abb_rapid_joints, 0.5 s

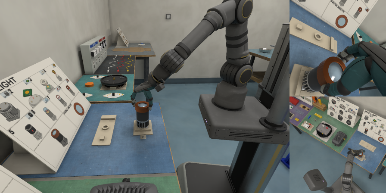R joints -27 13 9 113 -50 43 89, 460 187 934, 0 0 -100, 95 -33 0, 54, tips 13 6 104, 18 72 106, 4 73 105. Torso joints 505. Base. Camera 377 730 1256, 12 -88 -45, -99 -13 0
MoveAbsJ [-26.5,12.6,9.4,113.0,-50.0,42.6,88.8], vmax, fine, tool0;
g_MoveTo 53.6;
Set_thumb [12.7,6.0,104.4];
Set_index [17.9,71.8,105.6];
Set_middle [3.9,72.7,105.5];
Set_torso [505.2];
Set_base [0.0,0.0,0.0];

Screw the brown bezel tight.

MoveAbsJ [-34.4,34.9,4.5,80.1,-33.4,87.2,129.9], vmax, fine, tool0;
g_MoveTo 38.9;
Set_thumb [13.4,19.7,103.6];
Set_index [17.4,62.6,104.7];
Set_middle [3.7,69.6,104.6];
Set_base [-0.1,0.0,0.0];
